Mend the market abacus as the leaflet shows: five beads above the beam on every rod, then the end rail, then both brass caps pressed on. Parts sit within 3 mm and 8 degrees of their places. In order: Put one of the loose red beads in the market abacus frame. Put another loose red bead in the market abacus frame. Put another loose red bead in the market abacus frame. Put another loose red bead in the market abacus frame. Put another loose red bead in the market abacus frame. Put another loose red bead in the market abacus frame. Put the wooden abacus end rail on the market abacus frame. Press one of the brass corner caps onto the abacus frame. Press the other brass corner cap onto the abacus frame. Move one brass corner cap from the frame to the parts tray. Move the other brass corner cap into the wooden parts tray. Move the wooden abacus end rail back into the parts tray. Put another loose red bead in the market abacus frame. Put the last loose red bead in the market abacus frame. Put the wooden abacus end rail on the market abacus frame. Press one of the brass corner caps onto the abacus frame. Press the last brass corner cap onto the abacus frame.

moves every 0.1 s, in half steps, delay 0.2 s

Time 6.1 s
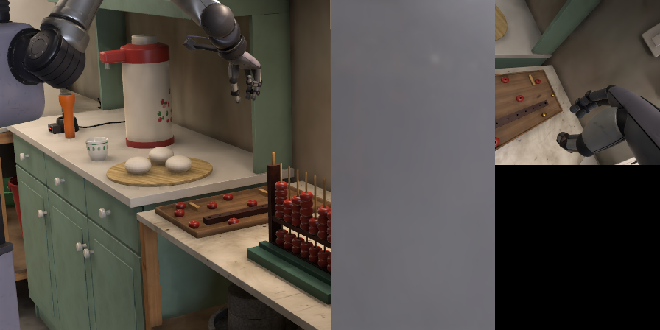C515 R493582711499600500562500578035t513516604i519564605m505565605r491534555e423498714

R506584580
R505586579
R503588573500504500500
R502592572
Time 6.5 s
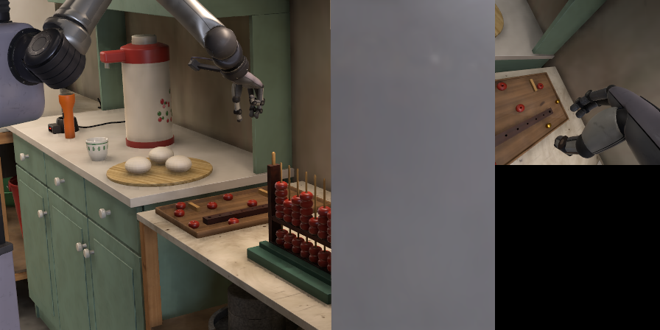C515 R494595724500600501564500577039t513513605i520565605m505565605r491534556e425504721

R501596565
R502600560500502500500
R501602554502504499500
R500602547
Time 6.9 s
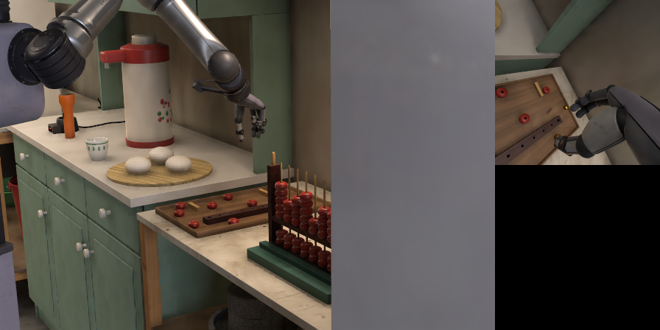C515 R495610735499600500565500576039t513513605i520565605m505565605r491534556e430513726

R498600539
R501594531499502498500
R501584522499502498500
R498570517
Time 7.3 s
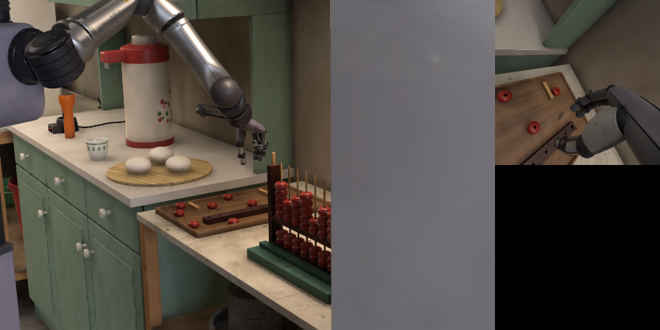C515 R495626742499600501566500575039t513513605i520565605m505565605r491534556e434525731

R498554513
R496538509502502499500
R497524506
hold
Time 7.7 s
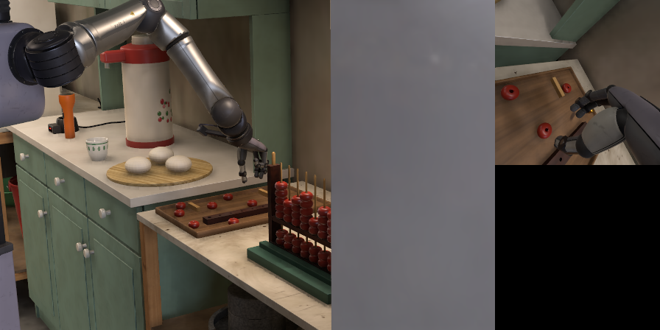C515 R496638745500600500567500574039t513513605i520565605m505565605r491534556e437535733

hold
hold
hold
hold
